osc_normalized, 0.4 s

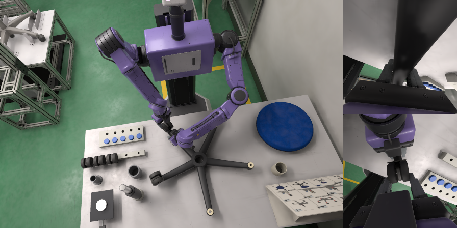R 358 -146 140, 0 1 -100, 59 -80 -1, 50. L 400 -114 28, -46 -33 -82, 60 -80 -1, 36. Base. Camera 862 -68 1211, -45 -3 -89, 13 99 -9

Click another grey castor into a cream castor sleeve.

[0.001, -0.001, 0.038, 0.000, 0.000, 0.000, 0.15, 0.002, 0.001, -0.053, 0.000, 0.000, 0.000, 0.44, 0.000, 0.000, 0.000]
